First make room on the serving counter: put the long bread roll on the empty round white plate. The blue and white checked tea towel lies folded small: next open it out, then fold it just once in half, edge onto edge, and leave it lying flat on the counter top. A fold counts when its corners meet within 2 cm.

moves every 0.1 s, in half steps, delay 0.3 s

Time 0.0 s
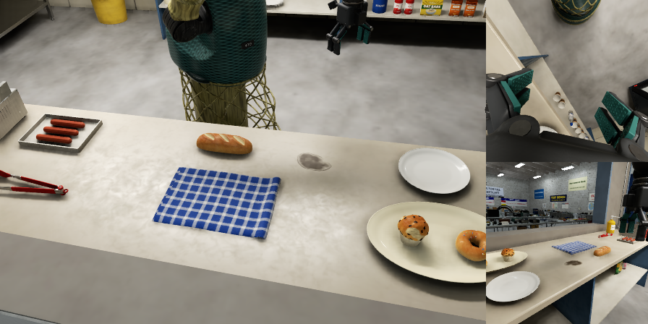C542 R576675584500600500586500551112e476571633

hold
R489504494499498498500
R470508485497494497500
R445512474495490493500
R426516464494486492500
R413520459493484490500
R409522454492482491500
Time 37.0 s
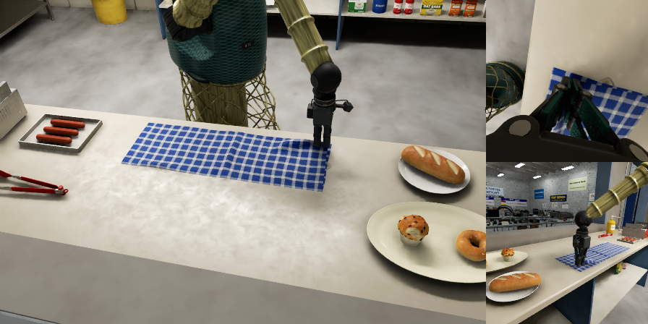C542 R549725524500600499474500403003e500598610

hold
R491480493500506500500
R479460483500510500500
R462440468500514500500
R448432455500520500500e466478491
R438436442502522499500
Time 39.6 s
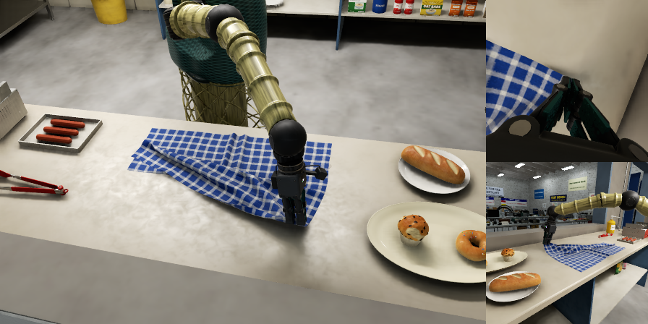C542 R522720437509597477471480406003e478642562

hold
hold
hold
hold
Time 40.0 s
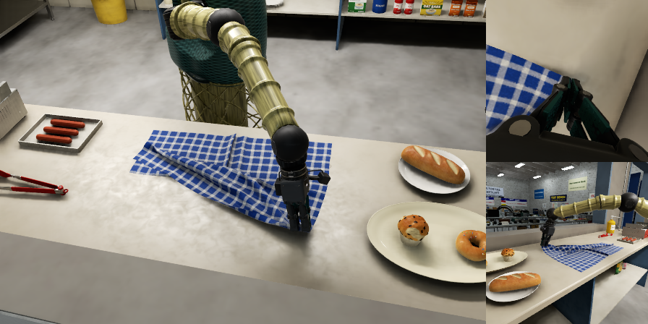C542 R524721436510596475473478406003e479643562

R504510489492500497500
R508520477487500495500
R510526472484500494500
R508520473485500496512
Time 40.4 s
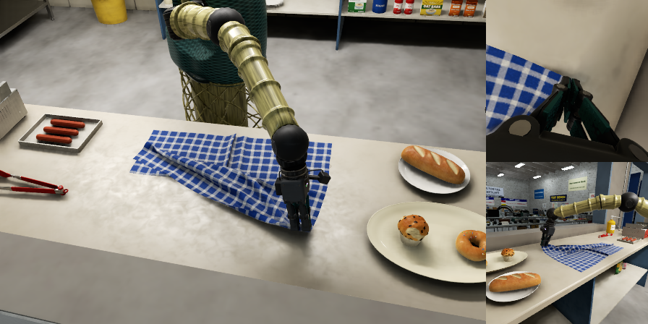C542 R524721436511596474473477406003e479642562

R502506480
R498492486497500499527
R494484487
R495480489
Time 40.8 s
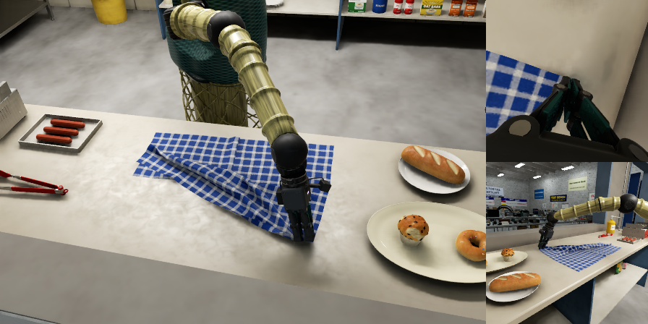C542 R526726430514592464472469409007e479646561

R497466493
R497452499
R491448508501500502500
R478452520503500503506
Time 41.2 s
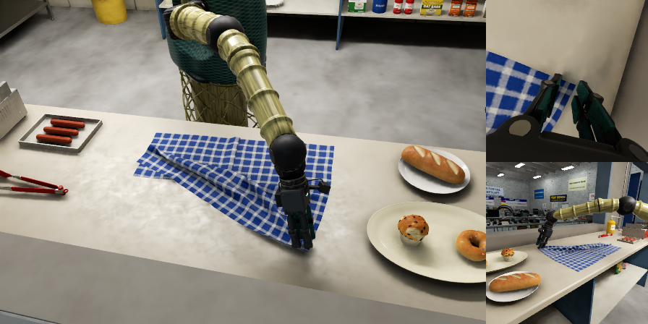C542 R525722427514592464471469409030e477648560

R460448533509500505500
R442444542511500506500
R428458555515502504500
R418480563518506505500
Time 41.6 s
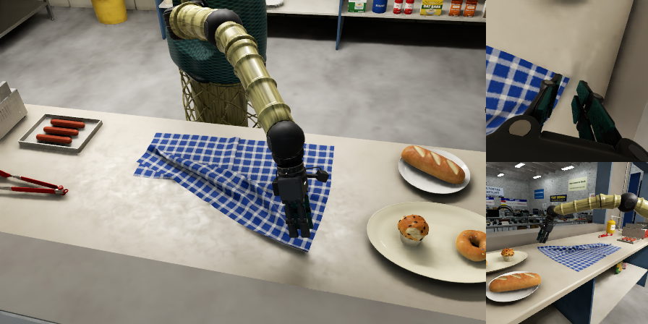C542 R521712430513593466472470409035e475637563

R413496566518508505500
R413504566518508505500
R411504567518506505500e458442524
R412504568516506506500e458444524
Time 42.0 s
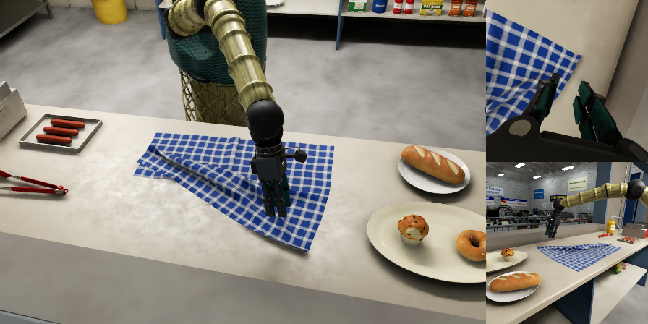C542 R505705442509596475471479407036e468619570

R412504568516506506500
R414504568518508505500
R414504568518508505500
R413502566516506506500
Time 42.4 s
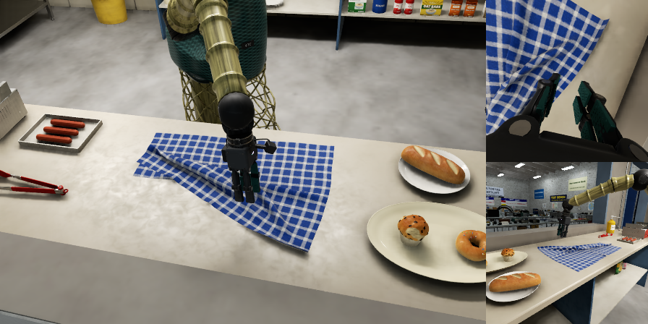C542 R483706458504599487466489407036e459606576

R413502566512506503500
R414502568510508502500
R414500568505508502500e456456534
R413500566503508501500e453456538
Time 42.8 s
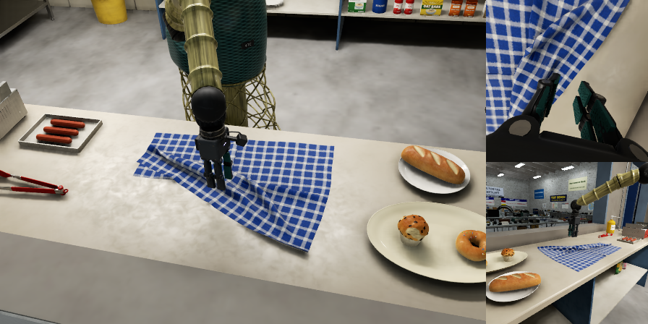C542 R464707473501600497462498408036e452596582

R414500568503508501500e456458539
R414500568501506502500e456460539
R416500567501506502500e458462540
R416498567501508502500e458466540
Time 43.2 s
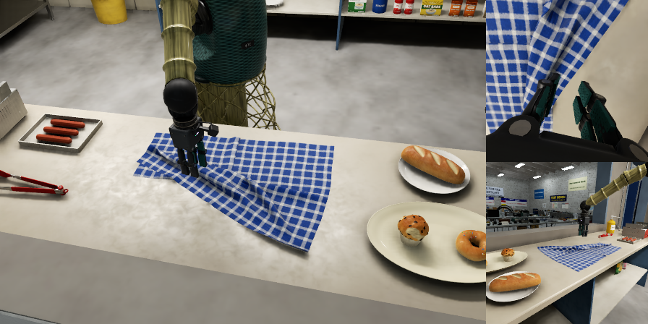C542 R445707487501600500456500410036e441586590

R416498567503508501500
R415500565503508501500
R415506565501508502500
R418516563501506502500
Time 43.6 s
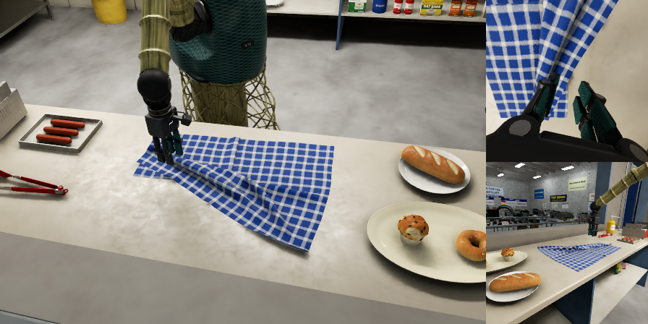C542 R427707502501600500451500413036e431578599

R429536557500506500500e458492514
R442552547e460504498
R459550531501502502500e474508490
R476536519
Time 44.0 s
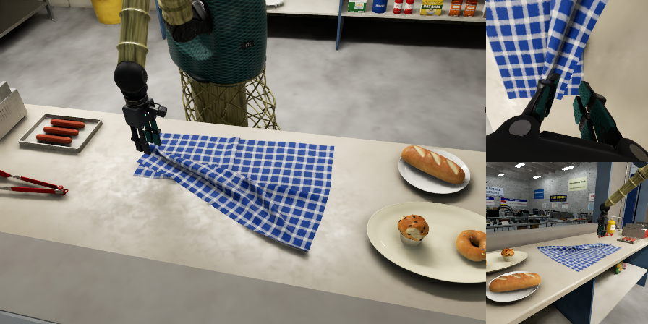C542 R411710514500600500448500415036e422574605

R490518511
hold
hold
hold
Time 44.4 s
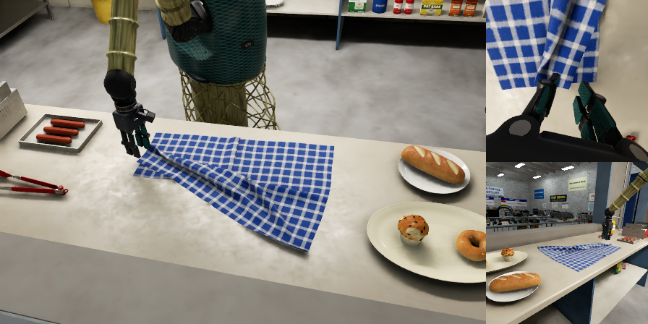C542 R403719520500600500446500416036e417576604

R508514492502506499503
R512526488502510499500
R510534489
R505532496
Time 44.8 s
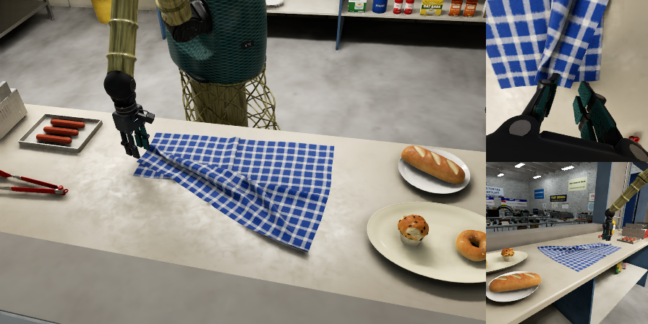C542 R403720520500600500445500417037e418577602

R503528501
R501526502
R503516501
R501506502500500500497
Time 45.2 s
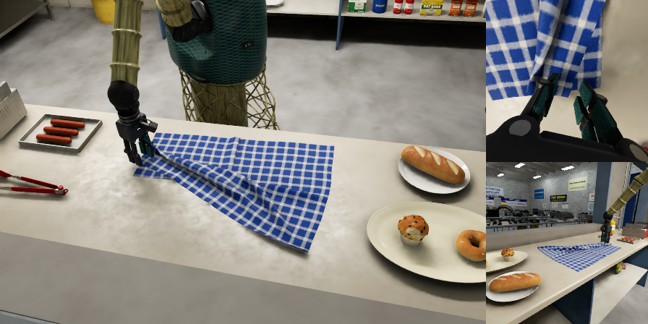C542 R404727518500600501442501418039e420580597

R500508500500502500496
R500508500500502500509
R500508500498500501500
hold
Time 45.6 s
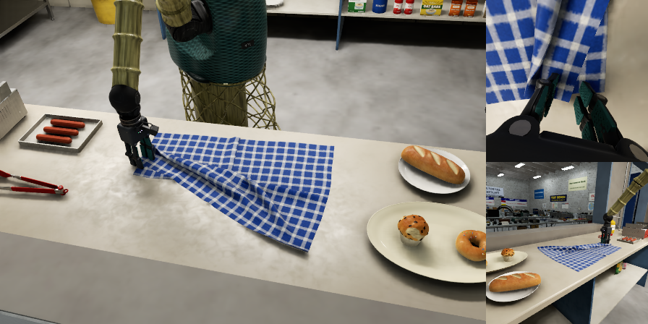C542 R404729519501600501442501418035e419581596

hold
hold
R504504505500500500490
R506502508500500500490
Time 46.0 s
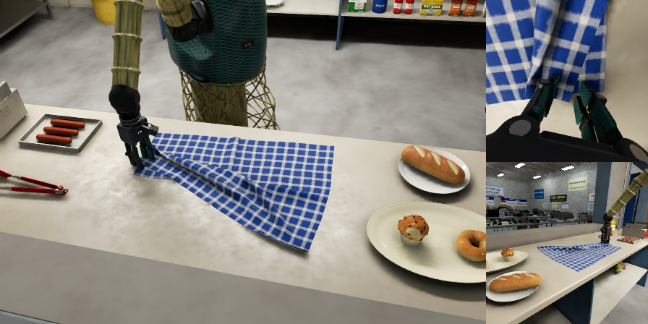C542 R404729519500600501442501418038e420581596

R507502510498500501490
R507502510498500501490
R508504509500500500490
R508504508500500500491
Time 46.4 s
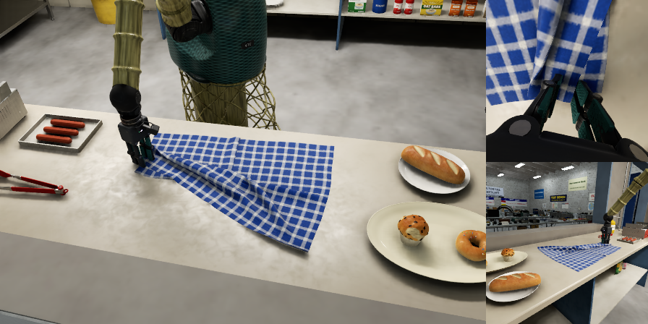C542 R405729520500600500442501418027e420580597

R507504510500500500491
R507504510
hold
R502502504
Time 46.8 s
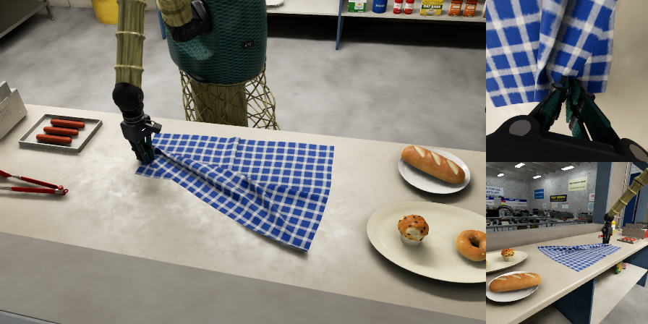C542 R407729522500600500442501419009e421579598

R501486502e494492511
R501470502e494486522
R501474502500500500495
R501488502
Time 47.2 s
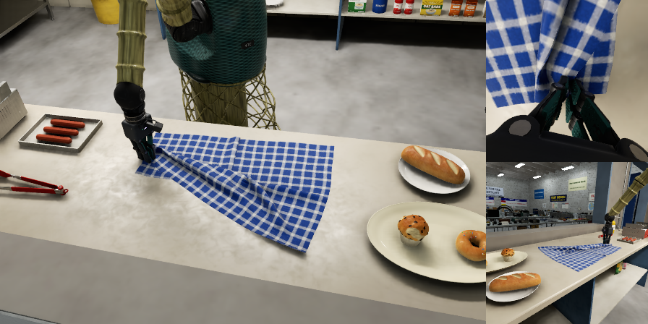C542 R407728522500600500442501419007e421579599

hold
hold
hold
hold
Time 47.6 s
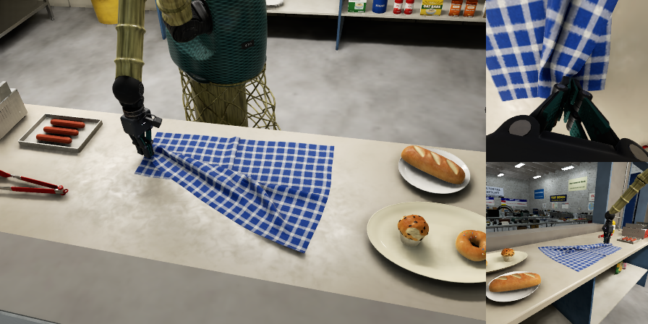C542 R407725522500600500442501418002e421577601

hold
hold
R493490483500496500500
R483480466500494500500
R472474445500492500500
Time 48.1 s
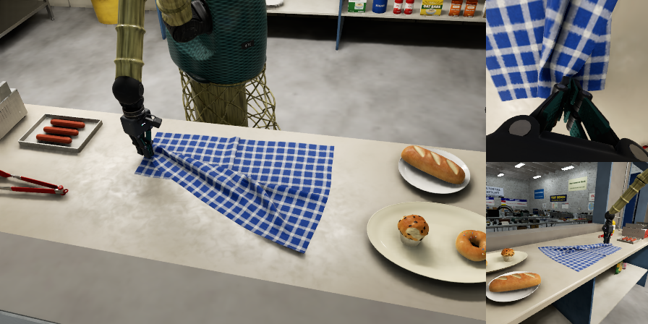C542 R407725522500600500442501419002e421577601

R462472427498488501500
R456476417498484501500
R454486413498484501500e456536458
R453494411500484500500e453544453
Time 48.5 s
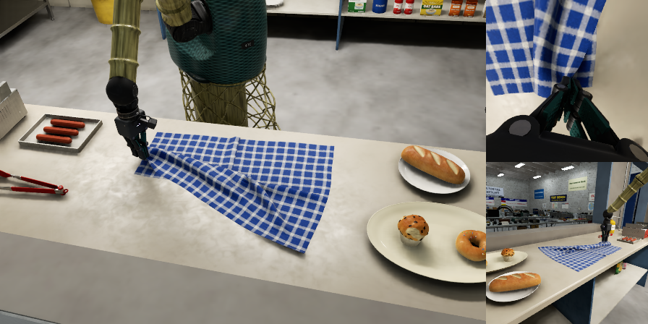C542 R402720513500600501446501416002e417580598

R455500411500482500500e459550450
R457504414498484501500e464554452
R459506420496484502500e467554453
R461508425498484501500
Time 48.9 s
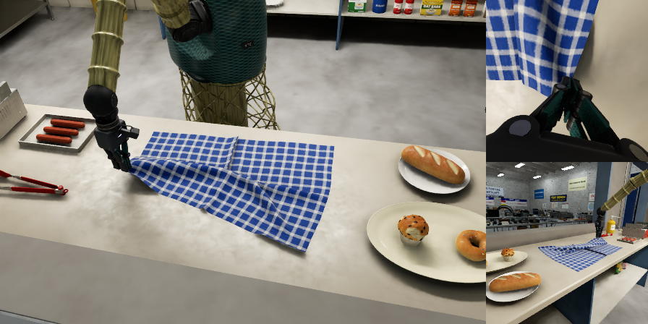C542 R392717494501600501457501409002e407590587

R462510427498486501500
R465514428498486501500
R465514434498486501500
R473512448498488501500
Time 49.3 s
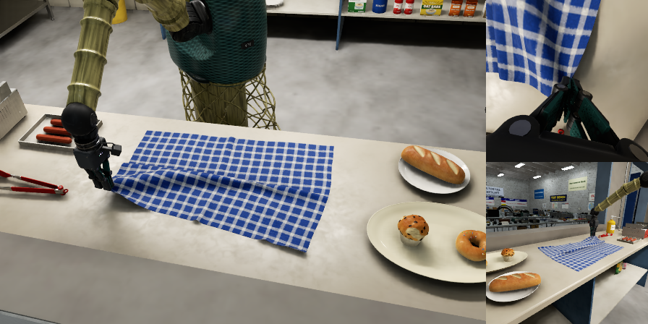C542 R382719474500600501470501405002e401603576

R482508464498492501500
R492502482
R498496496498498501500
hold
